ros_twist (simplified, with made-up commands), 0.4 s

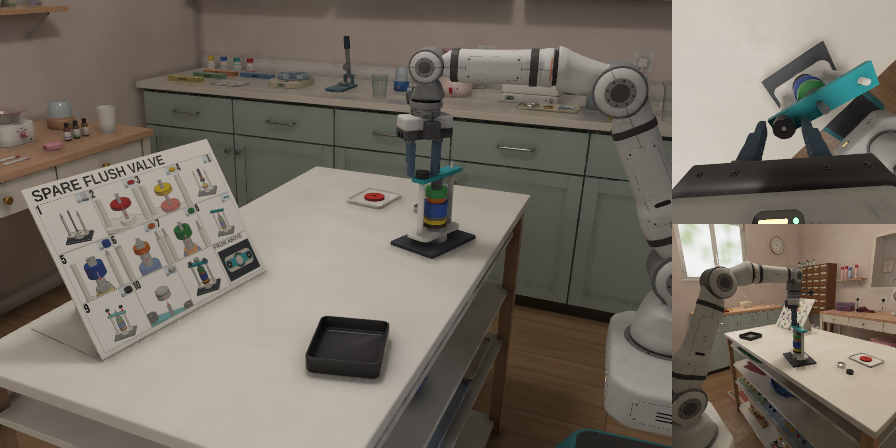R 597 40 187, 0 0 -100, -77 -64 0, 45. Base. Camera 261 1426 597, 34 -87 -35, -93 -36 0

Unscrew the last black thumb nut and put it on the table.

twist: {linear: {x: -0.001, y: 0.000, z: 0.001}, angular: {x: 0.00, y: 0.00, z: -1.18}}
gripper: {position: 0.045}
cmd_vel: {linear: {x: 0.000, y: 0.000}, angular: {z: 0.000}}
